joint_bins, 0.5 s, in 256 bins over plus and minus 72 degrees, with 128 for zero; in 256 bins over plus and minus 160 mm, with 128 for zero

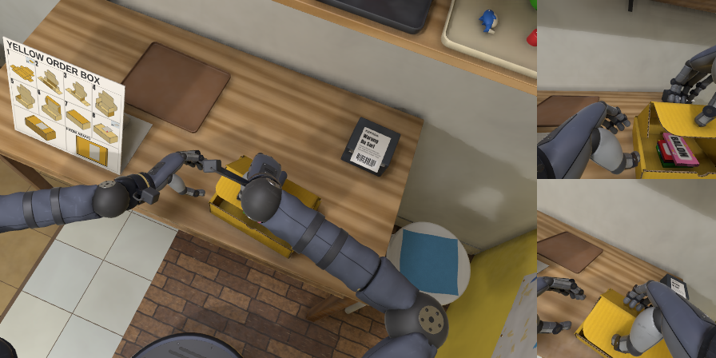R joints 85 22 -83 100 54 -77 88, 564 27 988, -4 26 -96, 100 -5 -6, 56, tips 15 11 124, 21 82 125, 4 82 125, -13 83 122, -27 85 109. L joints 53 60 -74 117 17 -32 107, 556 135 924, 26 -67 -70, -97 -16 -20, 46, tips 15 -17 125, 21 -77 126, 4 -77 125, -13 -78 122, -27 -80 109. Torso joints 677. Base. Camera 230 -85 1812, 40 8 -91, 36 -93 8

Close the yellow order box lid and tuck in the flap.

128 128 128 128 128 128 128 146 128 129 128 128 128 128 128 128 128 128 128 128 128 128 128 164 104 103 107 184 102 72 148 128 130 128 128 125 128 128 125 128 128 126 128 128 125 128 128 128 128 128
